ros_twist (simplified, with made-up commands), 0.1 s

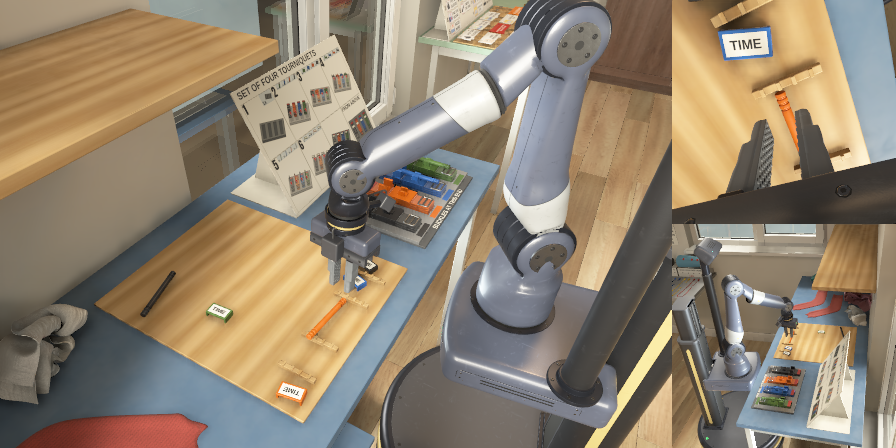R 356 183 69, 1 7 -100, -97 26 0, 21. Base. Camera 138 769 698, 28 -73 -63, -93 -37 0

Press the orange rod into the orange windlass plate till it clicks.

twist: {linear: {x: 0.003, y: 0.055, z: -0.041}, angular: {x: -0.02, y: 0.01, z: 0.11}}
gripper: {position: 0.021}
cmd_vel: {linear: {x: 0.000, y: 0.000}, angular: {z: 0.00}}
